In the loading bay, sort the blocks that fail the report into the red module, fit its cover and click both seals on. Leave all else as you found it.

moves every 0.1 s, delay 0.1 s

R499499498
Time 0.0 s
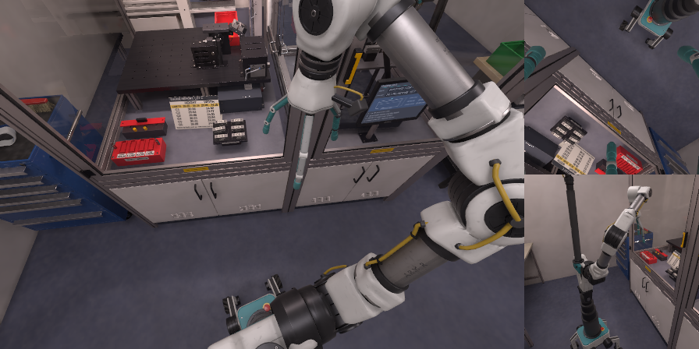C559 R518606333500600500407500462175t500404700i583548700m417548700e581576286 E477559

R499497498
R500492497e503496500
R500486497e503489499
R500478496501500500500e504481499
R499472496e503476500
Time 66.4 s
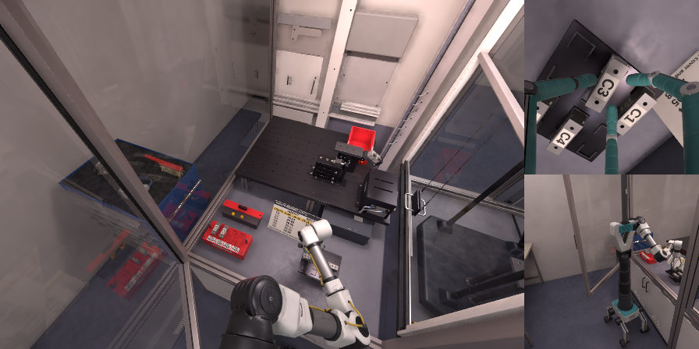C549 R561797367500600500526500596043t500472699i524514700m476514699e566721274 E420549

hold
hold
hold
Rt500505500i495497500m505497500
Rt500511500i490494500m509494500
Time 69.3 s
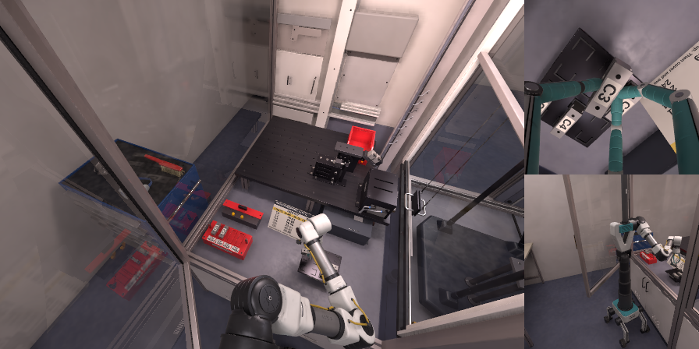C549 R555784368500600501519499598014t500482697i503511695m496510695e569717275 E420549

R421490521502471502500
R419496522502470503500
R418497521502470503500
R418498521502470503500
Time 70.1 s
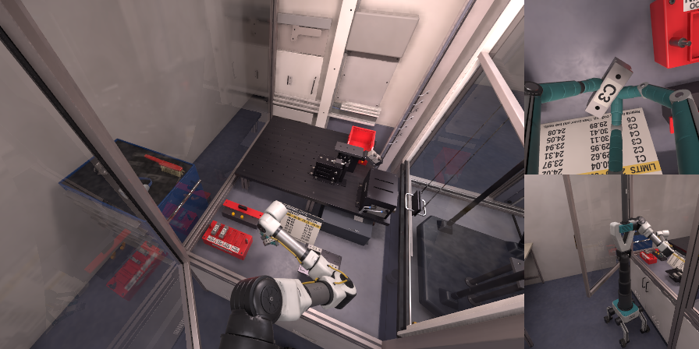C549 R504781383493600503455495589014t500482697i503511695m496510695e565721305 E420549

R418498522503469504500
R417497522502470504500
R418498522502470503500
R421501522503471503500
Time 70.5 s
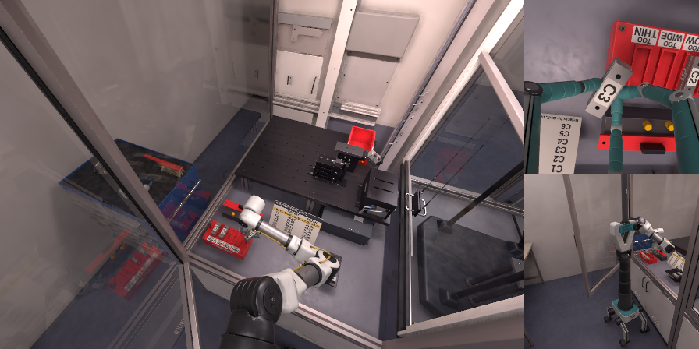C549 R477781390488599502427490568014t500482697i503511695m496510695e555721325 E420549

R428507520503473503500
R445518515502480502500
R463527509502486502500
R481531504501493501500
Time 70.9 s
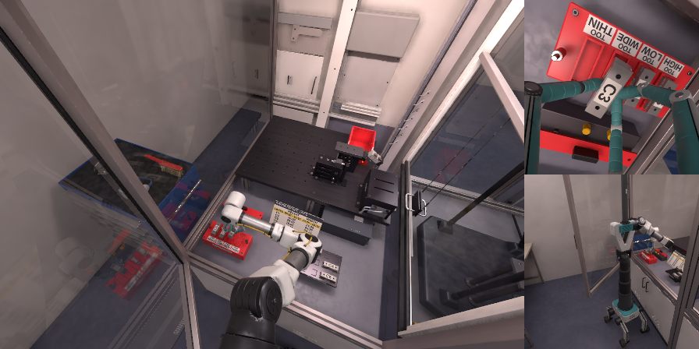C549 R455785396486599500411487544014t500482697i503511695m496510695e542719342 E420549

R492528500
R498518499
hold
hold
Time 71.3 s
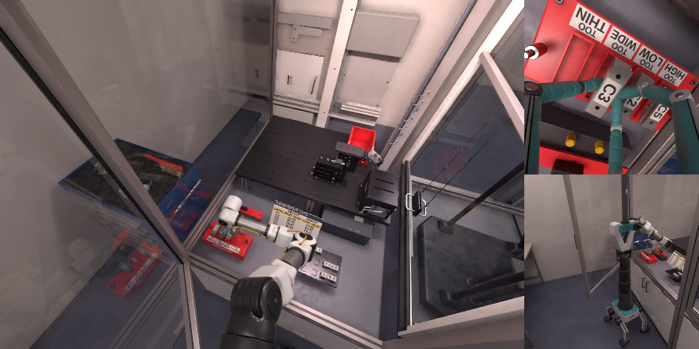C549 R451794397485599500409487540014t500482697i503511695m496510695e538720344 E420549

hold
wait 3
R502498498
hold
hold
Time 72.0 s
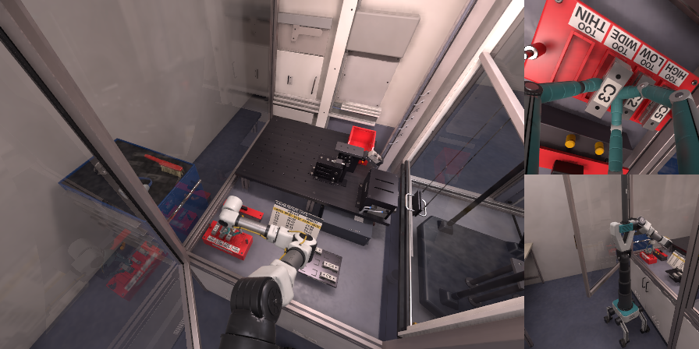C549 R451795397485599500410486540014t500482697i503511695m496510695e538721343 E420549

hold
R500498499
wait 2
R501499499500498500500
R502501499501497500500
R502502498
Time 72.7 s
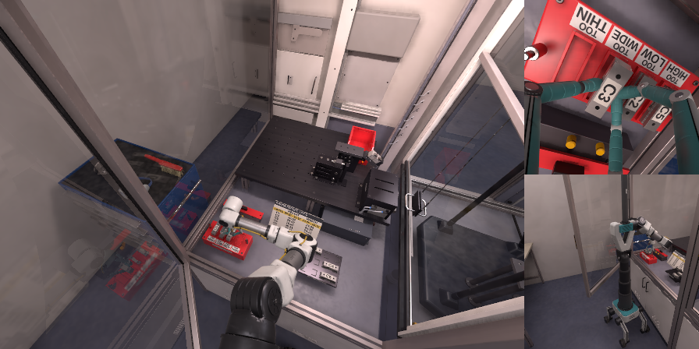C549 R452795397485599500409486540014t500482697i503511695m496510695e538721343 E420549

R502502498
R501501498
R501500499
R502500499
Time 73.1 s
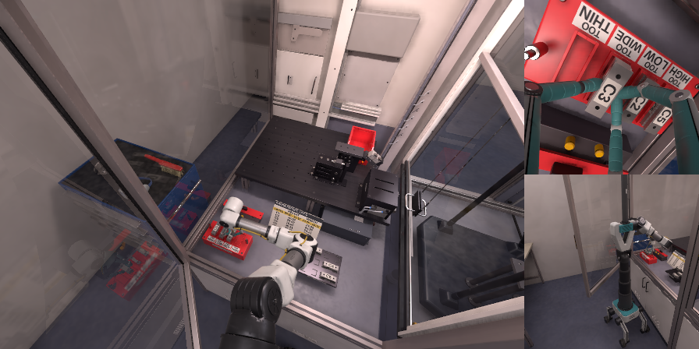C549 R452797397485599501409486538014t500482697i503511695m496510695e539721343 E420549

R503499499
R503500499
R502500500
R499502501499500496500
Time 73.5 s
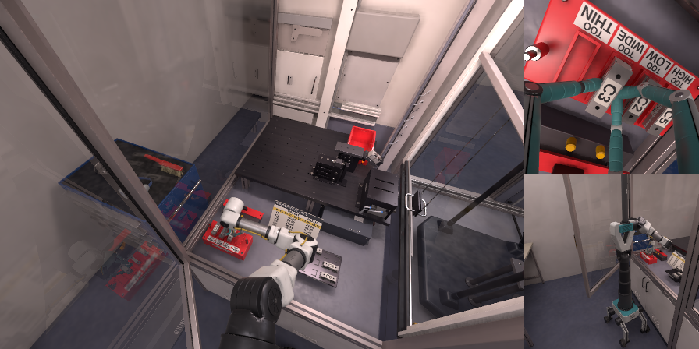C549 R453797397485599501409486538014t500482697i503511695m496510695e539721342 E420549

R497503501499499492500
R494505499501499487500
R493505497503499485500
R495503497503500488500
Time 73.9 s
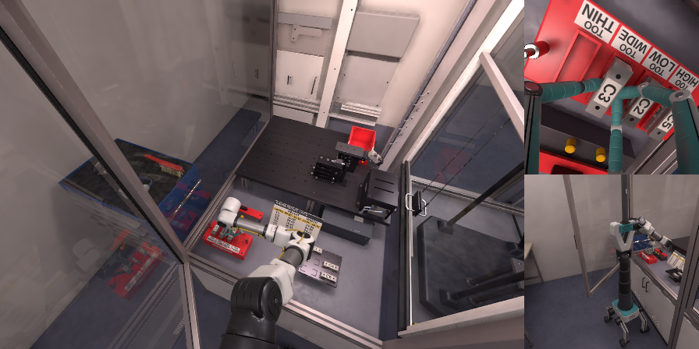C549 R452800397494600500407494537014t500482697i503511695m496511695e533719348 E420549

R497500498
R500498499501500498500
hold
hold
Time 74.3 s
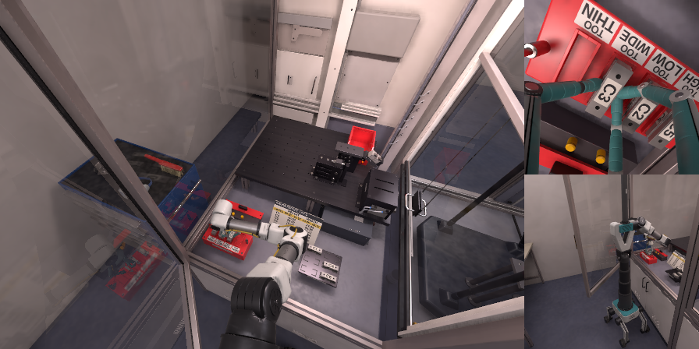C549 R452801397502600502407501537014t500482697i503511695m496511695e531719350 E420549

hold
R500498498t500520494i482485491m518485491
Rt500501500i500500501m500500501
R500497498t500499500i501500500m499500500
R500495499t500499499i501500499m499501499
R500488499t500499500i501500499m499500499
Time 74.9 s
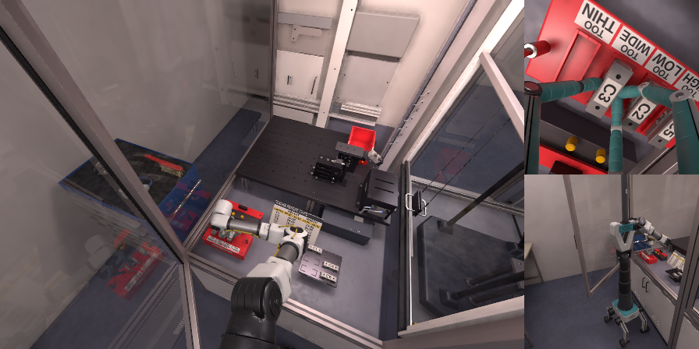C549 R452800397502600503407501537018t500480698i504512696m494512697e531719350 E420549

R501477500500501500500t500499500
R502461504500505500500i501500500m499500500
R504452510500511500500
R507457520500520500500t500499501i509501502m492501502
